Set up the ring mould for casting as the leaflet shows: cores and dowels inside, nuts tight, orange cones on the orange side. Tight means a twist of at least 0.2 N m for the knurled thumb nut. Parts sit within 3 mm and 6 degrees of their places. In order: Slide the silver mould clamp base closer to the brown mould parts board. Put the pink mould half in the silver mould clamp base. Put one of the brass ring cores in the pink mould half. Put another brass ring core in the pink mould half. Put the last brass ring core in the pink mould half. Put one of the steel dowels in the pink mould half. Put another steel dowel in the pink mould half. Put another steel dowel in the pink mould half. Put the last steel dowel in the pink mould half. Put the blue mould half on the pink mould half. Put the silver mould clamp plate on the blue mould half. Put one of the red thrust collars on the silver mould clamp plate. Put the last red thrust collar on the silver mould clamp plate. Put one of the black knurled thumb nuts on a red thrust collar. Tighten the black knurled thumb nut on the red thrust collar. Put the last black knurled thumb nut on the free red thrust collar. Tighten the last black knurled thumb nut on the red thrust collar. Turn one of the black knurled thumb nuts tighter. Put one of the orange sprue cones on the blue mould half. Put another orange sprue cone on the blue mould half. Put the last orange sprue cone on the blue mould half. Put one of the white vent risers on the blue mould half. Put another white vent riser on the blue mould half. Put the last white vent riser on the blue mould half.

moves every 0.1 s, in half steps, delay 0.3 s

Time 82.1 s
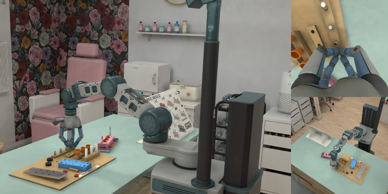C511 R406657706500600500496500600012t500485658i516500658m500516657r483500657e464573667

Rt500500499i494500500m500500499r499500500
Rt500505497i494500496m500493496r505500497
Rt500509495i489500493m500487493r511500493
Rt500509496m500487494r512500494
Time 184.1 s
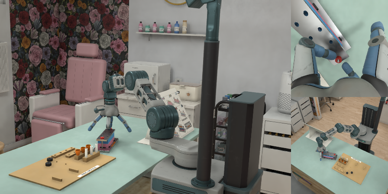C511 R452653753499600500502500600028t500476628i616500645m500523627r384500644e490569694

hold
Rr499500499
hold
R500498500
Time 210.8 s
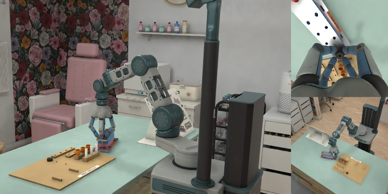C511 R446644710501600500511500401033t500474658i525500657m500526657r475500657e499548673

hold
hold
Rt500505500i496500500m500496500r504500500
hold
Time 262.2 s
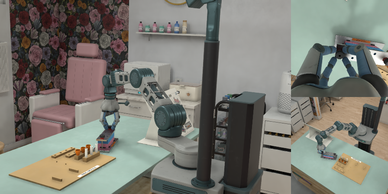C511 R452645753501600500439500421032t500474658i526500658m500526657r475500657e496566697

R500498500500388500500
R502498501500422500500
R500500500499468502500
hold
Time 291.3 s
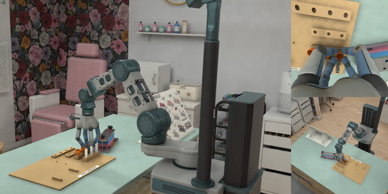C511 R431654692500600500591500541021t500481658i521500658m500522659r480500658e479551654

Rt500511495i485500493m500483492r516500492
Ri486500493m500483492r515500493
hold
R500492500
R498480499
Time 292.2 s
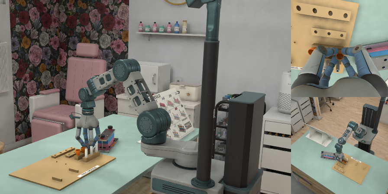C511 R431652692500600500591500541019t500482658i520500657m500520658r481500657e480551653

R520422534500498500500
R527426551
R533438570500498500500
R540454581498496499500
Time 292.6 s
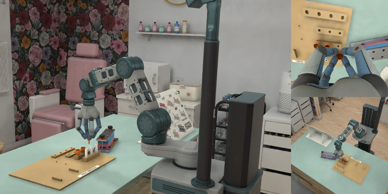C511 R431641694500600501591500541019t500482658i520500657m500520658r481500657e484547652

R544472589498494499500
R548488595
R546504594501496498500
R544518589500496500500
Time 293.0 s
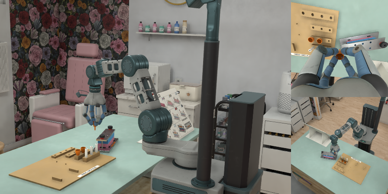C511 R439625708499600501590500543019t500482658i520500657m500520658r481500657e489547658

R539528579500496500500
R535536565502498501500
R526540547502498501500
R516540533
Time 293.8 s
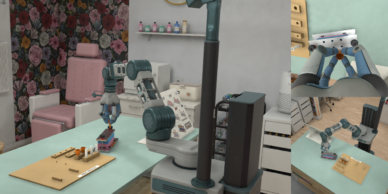C511 R454633738500600500588500548019t500482658i520500657m500520658r481500657e493554679

hold
hold
hold
hold
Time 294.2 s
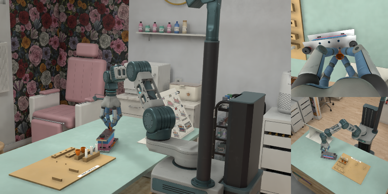C511 R455638740500600500588500548019t500482658i520500657m500520658r481500657e493555680

R498502499
R498506499
R498508499
R500510500
R500510500
R500510500
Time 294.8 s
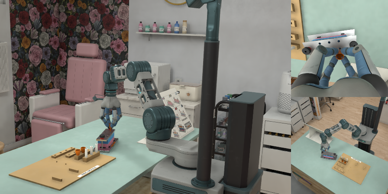C511 R455638740500600500588500548019t500482658i520500657m500520658r481500657e492556680

R500510500
R502510501
R502510501
R500512500
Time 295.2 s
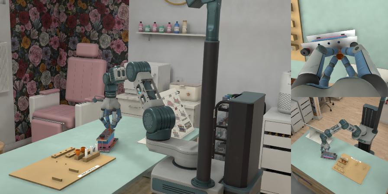C511 R455640740500600500588500548019t500482658i520500657m500520658r481500657e492556681

R500512500
R502510501
hold
hold
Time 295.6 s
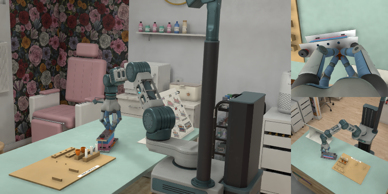C511 R455643740499600500588500548014t500484657i517500656m500517657r484500656e492557681

hold
Rt500505498i494500497m500493497r506500497
Rt500501500i499500500m500499500r501500500
Rt500499500i501500500m500501500r499500500
Rt500497499i503500499m500503499r497500499
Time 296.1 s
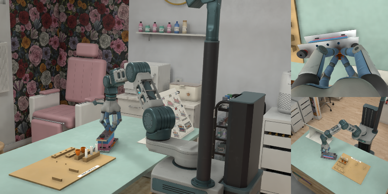C511 R455644740499600500588500548015t500484657i518500656m500518657r483500657e492557681

Rt500493499i506500499m500505499r494500499
Rt500492499i508500500m500506499r493500499
Rt500494500i505500501m500504500r495500501
Rt500498500i501500501m500501500r498500501
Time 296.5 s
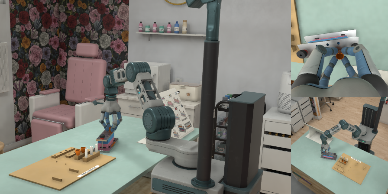C511 R455644740499600500588500548022t500481658i521500657m500522658r480500657e492557681

R498492499
R497474501
R494460492
R488452475
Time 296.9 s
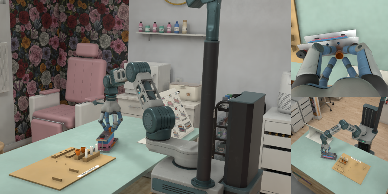C511 R455644740500600500588500547034t500473657i527500657m500526657r474500657e492557681

R475454449
R465460431501502498500
R460472419
R458482414500504500500
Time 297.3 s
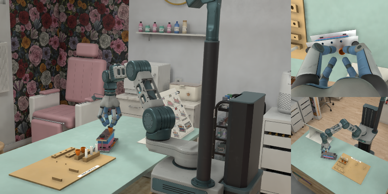C511 R454636738499600501588500547033t500474657i526500657m500526657r474500657e492554679

R455492410
R453500410498504499500
R451506409498504499500
R452512412500504500500
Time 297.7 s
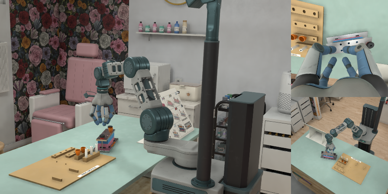C511 R445630721500600501589500546033t500474657i526500657m500526657r474500657e490549666

R458516414500504500500
R461518417
R465522429498502499500
R473524442
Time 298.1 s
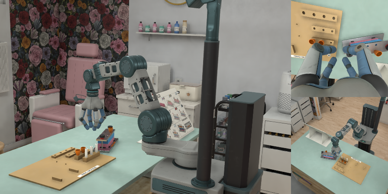C511 R435631702500600501590500543033t500474657i526500657m500526657r474500657e487547655

R480526459
R488524475
R494518485
hold
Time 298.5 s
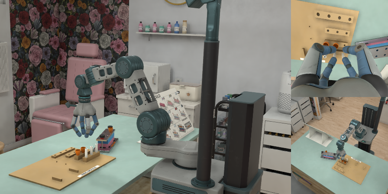C511 R427636686500600501591499542033t500474657i526500657m500526657r474500657e483547647

R500502500
hold
hold
R500514500
R502528501
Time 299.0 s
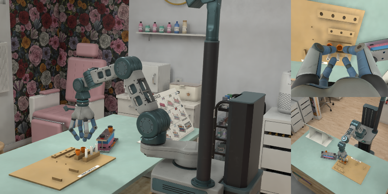C511 R426639683500600500591500542033t500474657i526500657m500526657r474500657e481547646

R502540501500502500500
R500544500
R500542500
R497536501
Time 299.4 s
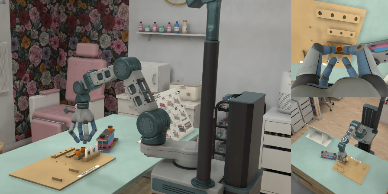C511 R426643683500600500591500542033t500474657i526500657m500526657r474500657e481548647

R500526500
R500518500
hold
R500502500
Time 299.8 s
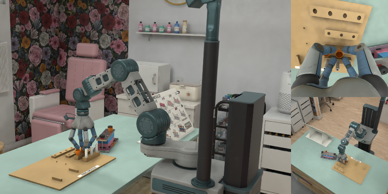C511 R426652683500600500591500541033t500474657i526500657m500526657r474500657e478550649

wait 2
Rt500504500i496500500m500496500r505500500
hold
Ri496500500m500496500r505500500
Rt500504500i496500500m500496500r505500500
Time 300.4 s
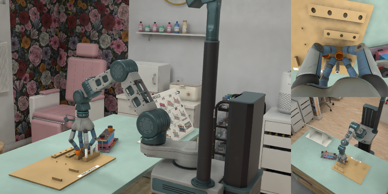C511 R426654683500600500591500541033t500474657i526500657m500526657r474500657e477551649

Ri496500500m500496500r505500500
Rt500504500i495500500m500496500r502500500
Rt500501500i497500499m500497499r504500498
Rt500504498i491500496m500492496r510500495
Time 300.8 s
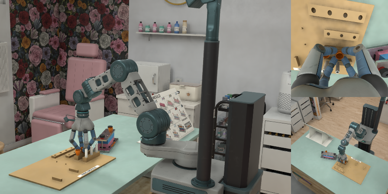C511 R426654683500600500591500541024t500478657i522500657m500521657r480500658e477551649

Rt500507496i487500493m500487493r514500493
Rt500506497i490500495m500490495r511500495
Ri490500495
Rm500491496
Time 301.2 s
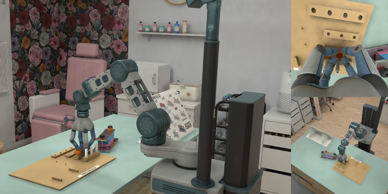C511 R426654683500600500591500541020t500480657i520500658m500519657r481500657e477551649

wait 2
R500486500
R499468502
R501450503
R502436505
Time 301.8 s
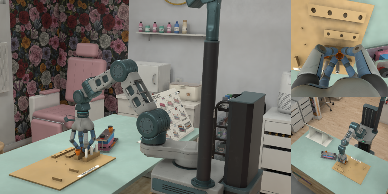C511 R426654683500600500591500541020t500480657i520500657m500519657r481500657e477551649

R506422513
R511410523500498500500t500506497i488500494m500489495r513500494
R521410537500496500500t500507496i486500493m500487493r514500493
R529418552500492500500t500508496r515500492
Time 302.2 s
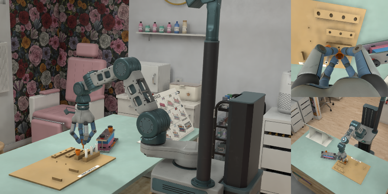C511 R426642684500600501591500541020t500480657i520500657m500519657r481500657e480548647

R538438568498490499500i486500493
R546460581498488499500
R551486592500488500500
R552508594501488498500
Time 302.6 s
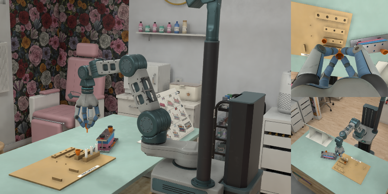C511 R431624693499600501589500545019t500480656i520500657m500519657r482500657e487545648

R553528592501488498500
R552538590500488500500
R545542579500490500500
R537544565500494500500
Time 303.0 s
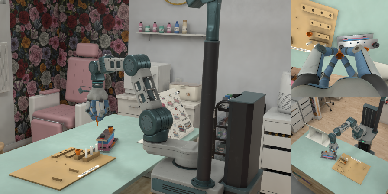C511 R442622712500600500585500552019t500480656i520500657m500519657r482500657e491546658

R528542548502496501500
R522538533502496501500
R513530517
R506522508
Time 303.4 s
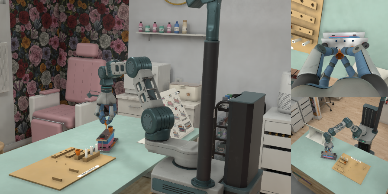C511 R450630726500600500582500558019t500480656i520500657m500519657r482500657e492549670

R503512503
R502504501
hold
hold
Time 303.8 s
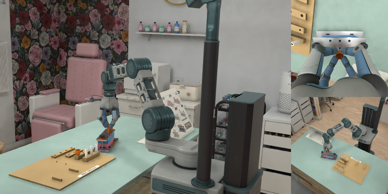C511 R453637731500600500581500559019t500480656i520500657m500519657r482500657e493551674

hold
R500502500
R498506499
R498508499
R500510500
R502512501
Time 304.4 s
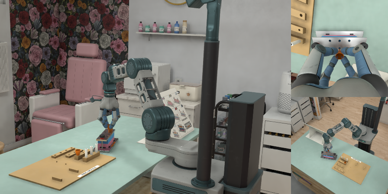C511 R454637731500600501581500559019t500480656i520500657m500519657r482500657e493551674

R502512501
R500510500
R500510500
R500512500
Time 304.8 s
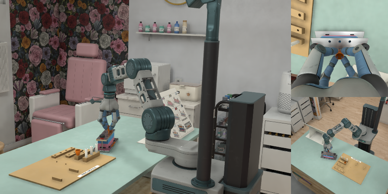C511 R454639731500600501581500559019t500480656i520500657m500519657r482500657e492552674

R500512500t500507497i485499493r514499493
R500510500
R500510500
Ri488499494m500491496r511499495
